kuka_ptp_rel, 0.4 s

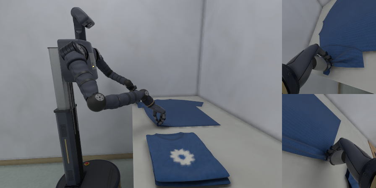R joints 30 33 -50 93 17 -62 48, 572 -183 34, 1 0 -100, 100 1 1, 0, tips 16 37 125, 22 51 126, 3 51 125, -12 46 122, -28 49 109. L joints 20 57 -56 114 10 -76 91, 450 315 33, 0 0 -100, -84 -54 0, 0, tips 15 -36 125, 22 -51 126, 6 -52 126, -12 -47 122, -27 -49 110. Torso joints 802. Base. Camera 408 -1102 447, 5 97 -23, 100 -5 -2

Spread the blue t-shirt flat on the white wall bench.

R: PTP_REL {A1 -1.82, A2 1.24, A3 0.15, A4 3.15, A5 -0.99, A6 -0.96, A7 1.30}
L: PTP_REL {A1 -1.63, A2 1.34, A3 -0.29, A4 2.25, A5 -1.07, A6 -0.38, A7 1.66}
L: GRIP(0.0)
